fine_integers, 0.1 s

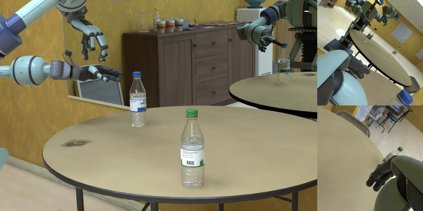R 484 -255 1055, -1 -2 -100, 9 -100 2, 59, tips 15 10 125, 24 84 125, 6 84 125, -10 40 66. L 697 -108 940, 35 -89 -28, -93 -36 -2, 96, tips 15 10 123, 21 -104 125, 4 -104 125, -13 -105 122. Camera -678 -1660 1294, 71 67 -22, 68 -73 -3
48388,-25488,105539,31228,1414,-107,5948,1482,964,12455,2377,8415,12517,629,8411,12528,-1013,4023,6613,69719,-10767,94038,17110,-11972,13020,9600,1456,1047,12346,2143,-10433,12473,399,-10435,12526,-1292,-10459,12157

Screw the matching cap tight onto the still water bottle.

done
